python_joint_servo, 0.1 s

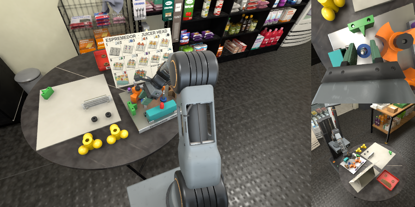R joints 12 34 98 42 65 53, 530 16 96, 0 62 -78, 100 1 0, 36. Torso joints 379. Base. Head -20 49. Camera 14 140 665, 62 -23 -75, -34 -94 0
arm.servo_j([0.212, 0.601, 1.704, 0.737, 1.131, 0.925])
arm.gripper.move(0.036)
torso.move(0.379)
base.move(0.000, 0.000, 0.000)
head.move(-0.350, 0.850)

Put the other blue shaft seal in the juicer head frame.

arm.servo_j([0.210, 0.614, 1.707, 0.743, 1.117, 0.913])
arm.gripper.move(0.026)
